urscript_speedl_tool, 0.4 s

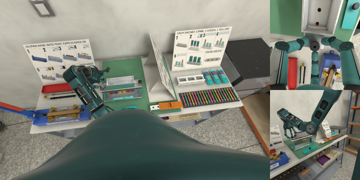R -211 660 384, 17 99 3, -24 7 -97, 35, tips 0 -26 153, 22 13 153, -22 13 153. Base. Head -7 62. Camera 824, 0 88 47, 100 0 0

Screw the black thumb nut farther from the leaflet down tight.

speedl(in_tool([0.000, -0.001, 0.003, -0.05, 0.03, 0.31]), a=5)
rq_move(222)
set_thumb([0.000, 0.019, 0.000])
set_index([-0.015, -0.009, 0.000])
set_middle([0.015, -0.010, -0.001])
set_base([0.000, 0.000, 0.000])
set_head([0.00, 0.00])
